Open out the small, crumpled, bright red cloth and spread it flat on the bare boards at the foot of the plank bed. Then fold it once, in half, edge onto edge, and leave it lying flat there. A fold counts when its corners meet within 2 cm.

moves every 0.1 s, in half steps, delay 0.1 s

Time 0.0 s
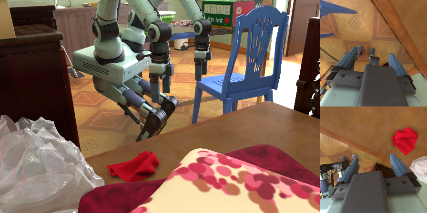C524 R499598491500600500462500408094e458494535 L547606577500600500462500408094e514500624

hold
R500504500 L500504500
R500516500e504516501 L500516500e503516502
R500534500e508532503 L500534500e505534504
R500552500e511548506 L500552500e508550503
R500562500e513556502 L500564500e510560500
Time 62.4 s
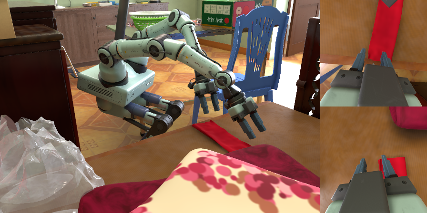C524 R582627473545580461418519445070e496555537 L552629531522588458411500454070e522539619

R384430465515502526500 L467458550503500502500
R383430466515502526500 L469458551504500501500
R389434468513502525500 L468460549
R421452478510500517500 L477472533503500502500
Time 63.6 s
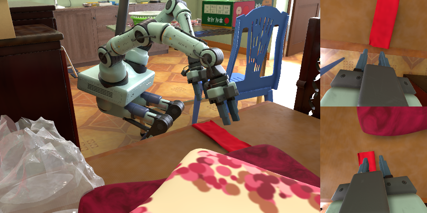C524 R561615467529590466416507446030e487545533 L547623540520590462411500454027e520529626

R581578519476492489500 L529558469502500501500
R581578519474492491500 L531558469502500501500
R582578517474492491500 L530558470
R578574516476494492500 L529556472502500501500
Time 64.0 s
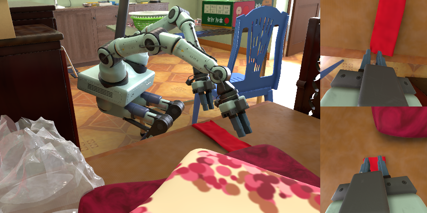C524 R574629469535582455419503441026e495554537 L552633535519591463411500454020e523539619

R553552513485496494500 L520538480
R527526508
R507504500497498498500 L502504497
hold
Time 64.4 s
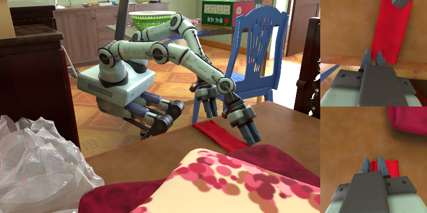C524 R583637471539577449421500439026e503566541 L555639532519591464411500454020e525548615

hold
R498520503502500501497 L500518503496500509500
R498540506503502502500 L502534507492500517500
R498548506 L504542508492500517500
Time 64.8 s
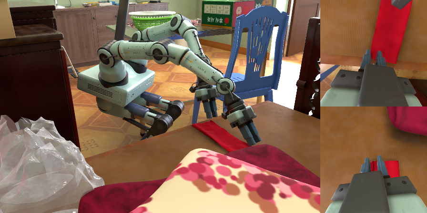C524 R583639471539577450421500439023e503566541 L555641532517591463411497454020e525549616

R499540504 L502534504
R499520502500500500500 L497520500
R500510500
L500504500
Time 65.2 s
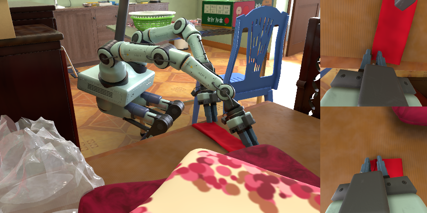C524 R583644472538578450421500439023e503571541 L555646533511591460412491454020e529554617

hold
hold
R500504500501498498490 L500504500500500500480
R500504500502498497490
R500504500505498496490
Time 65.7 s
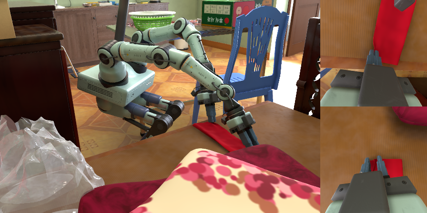C524 R583644472539577450421500439023e503571541 L555646533511591460412491454002e529554618

hold
hold
R499504502500500500500
R499504502500500500487
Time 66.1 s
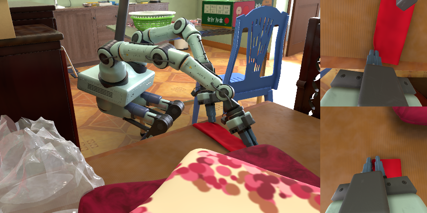C524 R583644472540578452421503438013e503570540 L555646533511591460412491454002e529554618

hold
hold
hold
R496486499515498496500 L496484499501500498500
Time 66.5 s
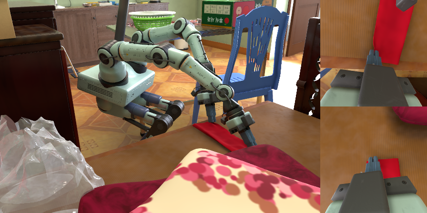C524 R583644472540577451421503438002e503570540 L555646533511591460412491454002e529554618

R491466498526494492500 L490462497500500497500
R480442490528496493500 L477438490499498494500e484454505
R476430489520498497500 L470430487e478450503
R480448493 L474448488e482464504
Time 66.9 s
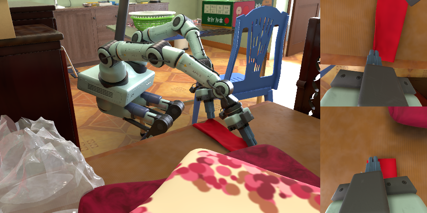C524 R581638471544581462423513438002e498567536 L553639532513591460412492454002e528550618

R488474496504502501500 L488472493500500497500
hold
hold
hold
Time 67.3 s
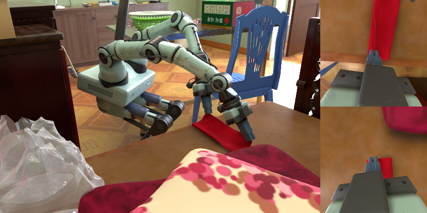C524 R579634471543583464422514439002e496562534 L550634531514590459412493454002e526545618

L500500500
hold
R500500500
R497496498502500501500 L497496498
R481480488505502504500 L476480485498498499500
R463464477507506508500 L452462471498496496500
R445466466508508509500 L431462458496496495500
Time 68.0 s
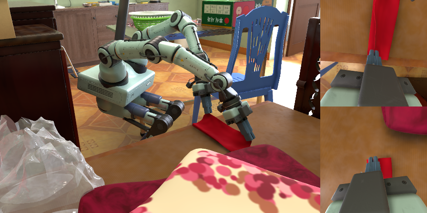C524 R578633470543583465422514439002e495562533 L549633530515590459412493453002e525544618

R438480463509508512500 L424478455496496495500
R438498463507508510500 L425498456495496496500
R438510463506508509500 L425510456494498498500
R439520464504508508500 L430520457492498497500
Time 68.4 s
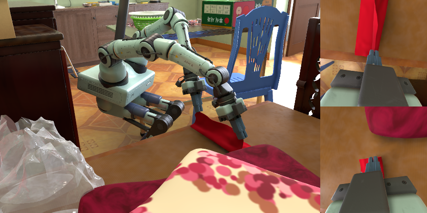C524 R568628464536587467418512444002e491559531 L537629523518589458413495451002e516540613

R443526467504508508500 L435528461493498500500
R461522478 L455522473
R481512488500502503500 L477510487497500500500
R495504496 L495502496
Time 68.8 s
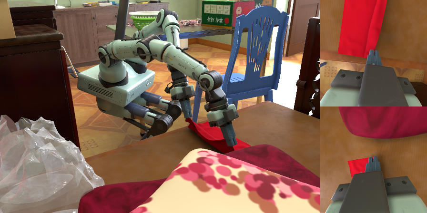C524 R558632459531590468415510448002e488560528 L526632516519587454413493450002e507541607

hold
hold
L500500500
hold
